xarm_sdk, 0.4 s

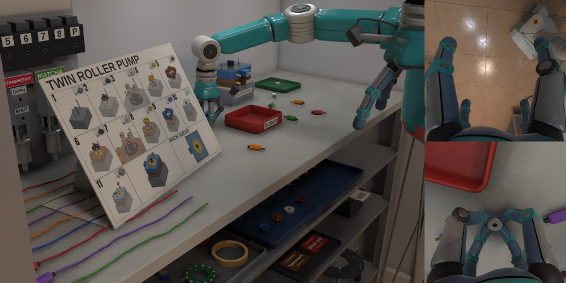R 566 -462 10, -1 -1 -100, 98 18 -1, 16, tips 0 -15 120, 15 0 119, 0 14 119, -15 0 119. L 419 280 265, 0 0 -100, 0 -100 0, 126, tips 0 73 123, 73 0 123, 0 -73 123, -73 0 123. Base. Camera 808 845 484, -18 -91 -37, -98 19 1
right.set_servo_cartesian([566.1, -462.3, 10.0, -179.6, 0.2, 100.3])
right.set_gripper_position(110)
right.move_thumb(0.0, -15.3, 120.0)
right.move_index(14.8, 0.0, 119.0)
right.move_middle(0.0, 14.5, 118.8)
right.move_ring(-14.7, 0.0, 119.2)
left.set_servo_cartesian([418.5, 279.9, 265.3, 180.0, 0.1, 0.1])
left.set_gripper_position(850)
left.move_thumb(0.0, 72.7, 123.1)
left.move_index(72.8, 0.0, 123.1)
left.move_middle(0.0, -72.8, 123.1)
left.move_ring(-72.8, 0.0, 123.1)
base.move(0.0, 0.0, 0.0)

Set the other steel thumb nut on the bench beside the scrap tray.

right.set_servo_cartesian([566.1, -461.8, 11.3, -179.6, 0.2, 100.3])
right.set_gripper_position(255)
right.move_thumb(0.0, -27.3, 124.0)
right.move_index(25.6, 0.0, 123.5)
right.move_middle(0.0, 23.9, 123.2)
right.move_ring(-25.6, 0.0, 123.7)
left.set_servo_cartesian([418.5, 279.9, 265.4, 180.0, 0.1, 0.1])
